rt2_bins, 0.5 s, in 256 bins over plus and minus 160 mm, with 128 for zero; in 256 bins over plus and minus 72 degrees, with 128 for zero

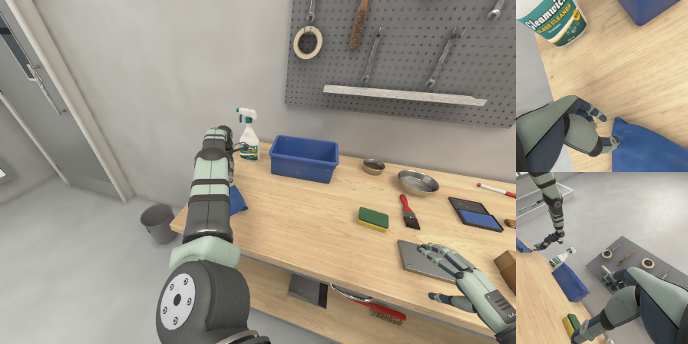R 503 110 164, 14 75 -65, 11 64 76, 81, tips 13 -10 103, 18 89 104, 3 90 105, -11 90 102. L 272 724 44, -21 -59 -78, -27 -73 63, 18, tips 13 -18 105, 13 -62 106, 5 -36 62, -8 -34 55. Camera 92 82 583, 35 72 -60, 90 -43 0

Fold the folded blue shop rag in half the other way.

0 128 128 128 128 128 128 0 128 128 128 128 128 128 128 128 128 128 128 128 130 119 148 142 122 99 153 128 133 128 128 122 128 128 128 128 128 128 128
